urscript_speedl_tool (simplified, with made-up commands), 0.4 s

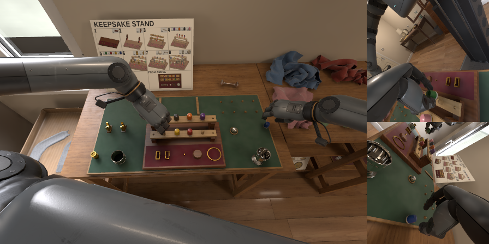R 346 561 371, 5 93 38, -92 -10 37, 17, tips 17 23 124, 26 69 125, 6 44 75, -13 40 66. L -79 501 292, 16 98 11, -75 5 66, 6, tips 17 -29 124, 25 -60 125, 6 -44 69, -13 -41 60. Base. Head 14 58. Camera 635, 0 85 53, 100 0 0

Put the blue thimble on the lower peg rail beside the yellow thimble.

right: speedl(in_tool([0.000, 0.000, 0.000, 0.00, 0.00, 0.00]), a=5)
right: rq_move(210)
right: set_thumb([0.000, 0.000, 0.000])
right: set_index([0.000, 0.000, 0.000])
right: set_middle([0.000, 0.000, 0.000])
right: set_ring([0.000, 0.000, 0.000])
left: speedl(in_tool([-0.166, -0.158, 0.011, -0.09, -0.04, -0.48]), a=5)
left: rq_move(255)
left: set_thumb([0.000, -0.005, -0.002])
left: set_index([-0.003, 0.005, -0.002])
left: set_middle([0.000, -0.003, -0.008])
left: set_ring([0.000, -0.002, -0.005])
set_base([0.000, 0.000, 0.000])
set_head([0.00, 0.00])
